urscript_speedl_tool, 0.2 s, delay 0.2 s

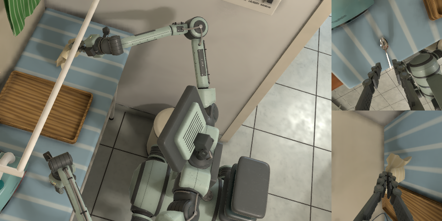R -144 1366 1005, -69 63 35, 53 78 -34, 2. L -120 1462 442, 1 100 0, 54 0 84, 35. Camera 2393, 16 87 47, 98 -18 0

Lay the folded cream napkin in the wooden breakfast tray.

speedl(in_tool([-0.222, -0.005, 0.034, 0.03, -0.27, -0.18]), a=5) # right
rq_move(255) # right
speedl(in_tool([0.000, 0.000, 0.000, 0.00, 0.00, 0.00]), a=5) # left
rq_move(179) # left
